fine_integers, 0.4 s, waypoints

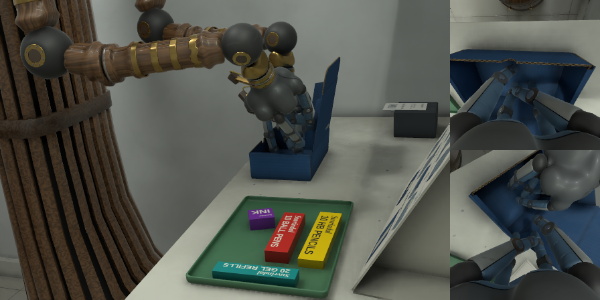R 565 -17 924, 17 62 -76, 94 14 32, 0, tips 0 27 161, 32 5 189, 0 33 190, -36 4 191. L 519 94 832, 2 -9 -100, -70 71 -8, 0, tips 0 -27 161, 32 -5 189, -1 -35 190, -28 -5 189. Base. Camera 837 -1153 1254, -35 89 -30, 94 34 -9
56472,-1658,92401,-16718,-21576,-9238,0,0,2704,16078,3150,497,18943,2,3336,18996,-3568,398,19086,51911,9376,83182,11808,-28954,1422,0,0,-2678,16125,3202,-534,18935,-98,-3533,19015,-2806,-541,18926,0,0,0

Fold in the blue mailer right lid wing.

52459,-7022,93392,-10230,-26908,-9955,0,0,2820,15988,3157,488,18967,-23,3094,18916,-3583,395,19094,51491,9263,81958,11617,-28668,1529,0,0,-2825,15987,3185,-453,18948,-20,-3130,18957,-5143,-638,19230,-3,0,0
